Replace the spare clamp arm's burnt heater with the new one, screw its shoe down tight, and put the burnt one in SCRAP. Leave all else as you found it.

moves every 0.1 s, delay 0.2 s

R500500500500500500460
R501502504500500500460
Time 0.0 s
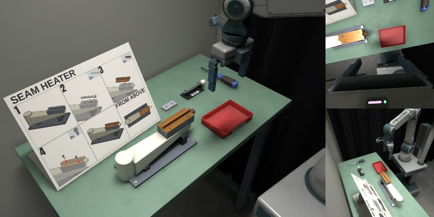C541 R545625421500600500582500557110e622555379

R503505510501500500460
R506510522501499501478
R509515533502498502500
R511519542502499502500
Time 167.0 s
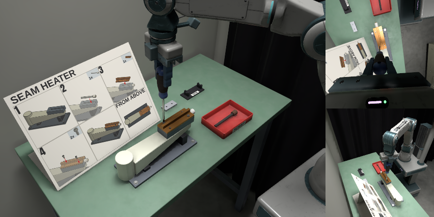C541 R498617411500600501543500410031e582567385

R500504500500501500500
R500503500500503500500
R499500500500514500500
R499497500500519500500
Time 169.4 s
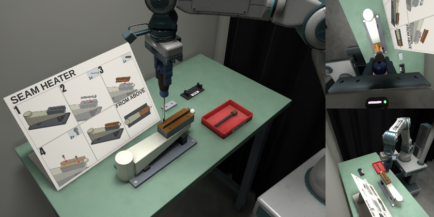C541 R498616412501600500439500579031e584568397

R500499500500439500500
R500501500500442500500
R501504500500452500500
R501506500500468500500
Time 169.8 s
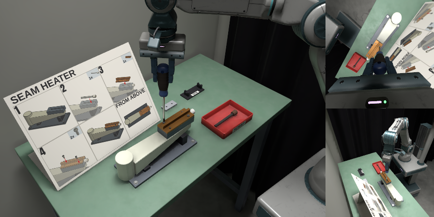C541 R498616412501600500400501502031e585569400

R501505500500505500500
R501504501499541500500
R500504501499558499500
R500504500500562499500
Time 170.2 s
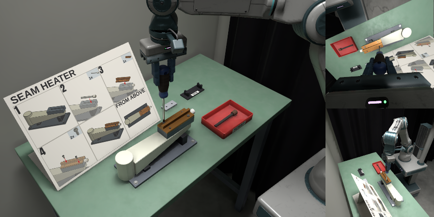C541 R498617412500600500407500463031e586568402

R500504499500562499500
R500504499500562499500
R500504500500563499500
R500504500499563499500
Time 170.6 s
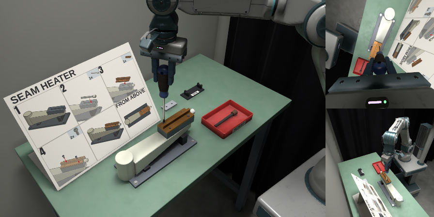C541 R498617412500600500411500546031e585567398

R500504500499562500500
R500504499500562499500
R500504499500563499500
R500504499499563499500
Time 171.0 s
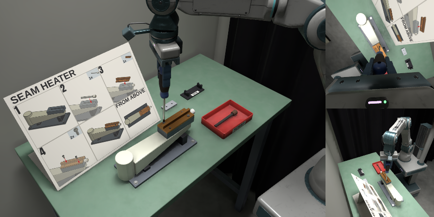C541 R499617412499600500481500598031e585567395

R500504499499562500500
R500504499499562500500
R499503499499562499500
R499503499499562499500
